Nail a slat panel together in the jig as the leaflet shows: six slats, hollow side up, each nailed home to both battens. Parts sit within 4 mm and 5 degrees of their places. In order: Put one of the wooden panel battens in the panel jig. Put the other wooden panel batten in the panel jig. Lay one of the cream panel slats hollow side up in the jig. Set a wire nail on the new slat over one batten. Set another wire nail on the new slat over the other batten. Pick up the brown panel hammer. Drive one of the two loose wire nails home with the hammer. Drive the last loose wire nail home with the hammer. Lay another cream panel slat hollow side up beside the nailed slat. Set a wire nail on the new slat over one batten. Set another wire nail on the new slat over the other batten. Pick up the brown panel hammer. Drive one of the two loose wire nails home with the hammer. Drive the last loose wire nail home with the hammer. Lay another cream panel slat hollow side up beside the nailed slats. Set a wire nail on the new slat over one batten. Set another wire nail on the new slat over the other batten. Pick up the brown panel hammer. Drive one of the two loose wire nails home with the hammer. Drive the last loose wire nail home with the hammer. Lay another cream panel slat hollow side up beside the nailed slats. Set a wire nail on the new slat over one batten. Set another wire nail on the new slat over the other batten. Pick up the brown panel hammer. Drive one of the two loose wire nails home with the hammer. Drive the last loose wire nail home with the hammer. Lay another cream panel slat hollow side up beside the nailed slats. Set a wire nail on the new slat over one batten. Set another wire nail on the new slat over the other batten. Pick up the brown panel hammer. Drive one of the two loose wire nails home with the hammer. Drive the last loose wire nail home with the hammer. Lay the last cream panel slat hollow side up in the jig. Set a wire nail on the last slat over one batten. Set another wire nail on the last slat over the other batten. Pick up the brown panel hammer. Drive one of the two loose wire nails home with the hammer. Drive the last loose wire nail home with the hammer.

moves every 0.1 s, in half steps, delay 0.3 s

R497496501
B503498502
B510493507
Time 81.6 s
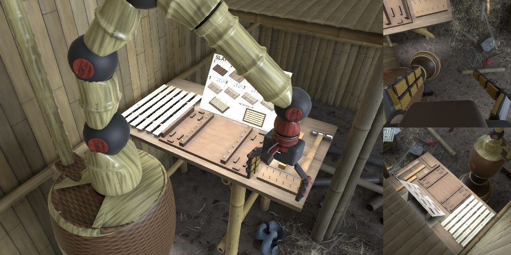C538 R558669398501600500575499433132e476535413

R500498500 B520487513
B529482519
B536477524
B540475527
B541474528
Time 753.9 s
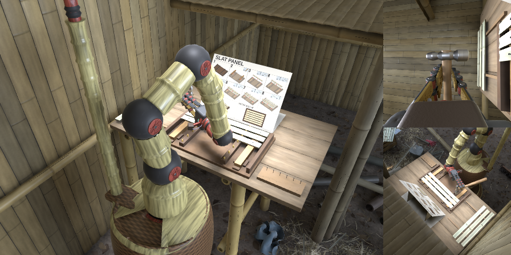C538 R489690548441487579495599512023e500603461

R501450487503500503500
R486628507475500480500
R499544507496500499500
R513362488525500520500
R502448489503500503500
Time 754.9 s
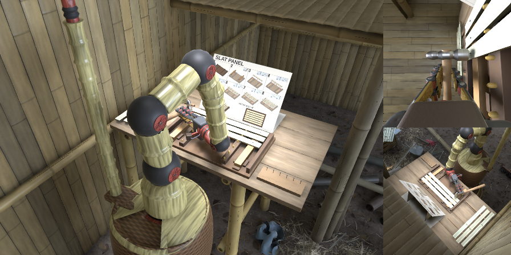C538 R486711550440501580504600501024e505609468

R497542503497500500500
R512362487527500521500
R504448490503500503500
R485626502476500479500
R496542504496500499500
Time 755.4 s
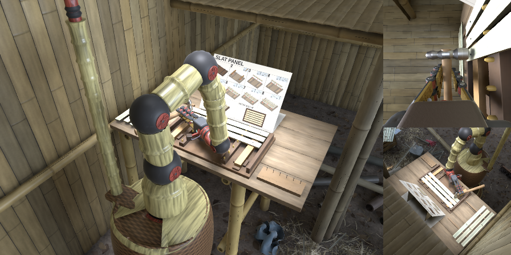C538 R488704550441495581499600505023e506611469

R513362488525500520500
R504448490501500501500
R485626502476498479500
R496542504496500499500
R513362488525500520500
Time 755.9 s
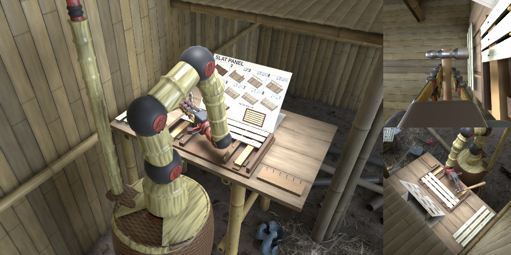C538 R488698549442492581497600507023e502606464

R502450489503500503500
R486626504475498480500
R497542503496500499500e513530519
R515338484531500522500
R511314472530498521500
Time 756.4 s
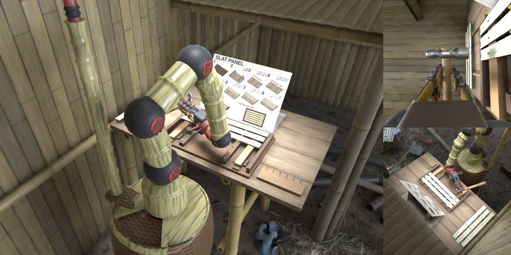C538 R487698548441496581500600506023e502604463

R500412479516498509500
hold
R503498503
hold
hold
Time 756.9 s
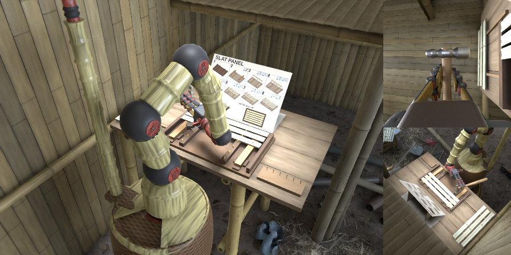C538 R488686546441485580493599514023e499602460

hold
hold
hold
R499494501
R495516506496498496500
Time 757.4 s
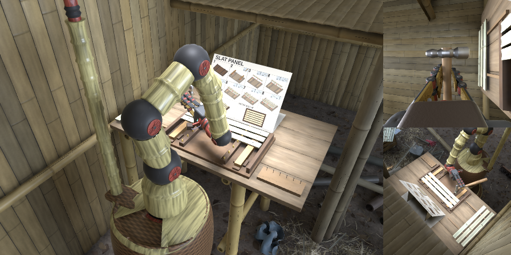C538 R488686546441484579492599515023e499602460

R488630519475500480500
R486710522460502470500
R496552502490502494500
R510358480524500518500
R503450487503498505500
